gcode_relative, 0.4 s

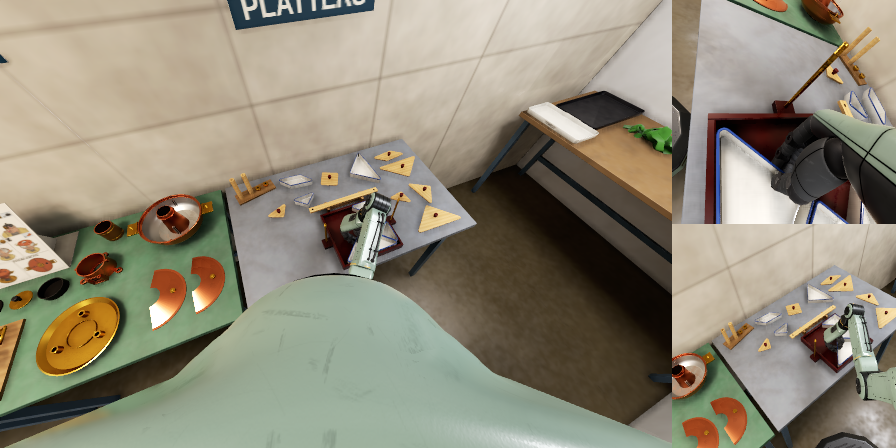R 563 -90 855, -9 -26 -96, 34 90 -27, 1, tips 20 43 148, 31 64 149, 10 63 150, -13 52 68. Base. Camera 99 -1 1716, 54 -1 -84, -1 -100 0

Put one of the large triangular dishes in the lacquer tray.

G91 G1 X0.0 Y0.0 Z0.0 A0.0 B0.0 C0.0 S19.5
M100 (thumb) 0.0 -9.8 0.0
M100 (index) 0.2 11.9 0.2
M100 (middle) 0.2 14.9 -0.6
M100 (ring) 0.0 -2.1 5.0
